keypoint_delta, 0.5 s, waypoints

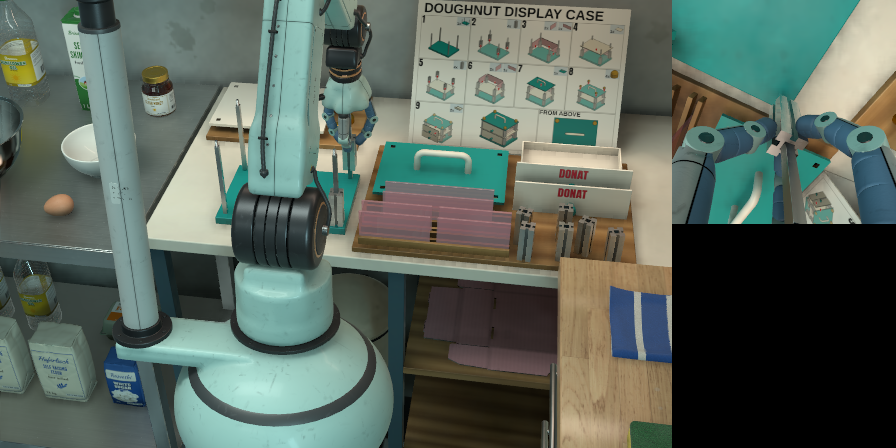R -9 983 1519, 1 100 7, 18 -7 98, 20, tips 0 -15 145, 17 10 146, -17 10 146. Base. Camera 1088, -2 61 79, 100 3 0

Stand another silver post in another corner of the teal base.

R499513501505498512499500484t500503499i493497496m508497497 B500500500
